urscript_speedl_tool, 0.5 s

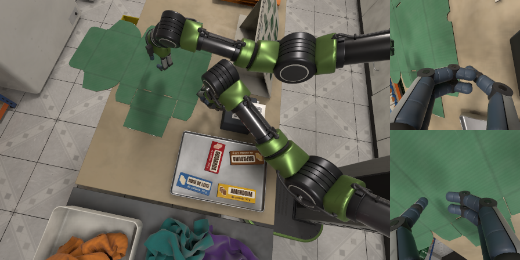R -92 663 499, 0 100 0, 72 0 -70, 34, tips 0 -57 146, 12 -6 136, -12 -6 136. L 68 668 368, -32 84 45, 72 52 -46, 0, tips 0 25 146, 12 19 116, -12 18 115. Base. Camera 727, 5 94 34, 100 -5 0

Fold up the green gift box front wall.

speedl(in_tool([-0.002, 0.003, 0.043, 0.03, 0.00, -0.02]), a=5) # right
rq_move(188) # right
set_thumb([0.000, 0.000, 0.000]) # right
set_index([0.000, 0.000, 0.000]) # right
set_middle([0.000, 0.000, 0.000]) # right
speedl(in_tool([-0.007, -0.008, 0.031, -0.04, -0.01, 0.03]), a=5) # left
rq_move(255) # left
set_thumb([0.000, 0.000, 0.000]) # left
set_index([0.000, 0.000, 0.000]) # left
set_middle([0.000, 0.000, 0.000]) # left
set_base([0.000, 0.000, 0.000])
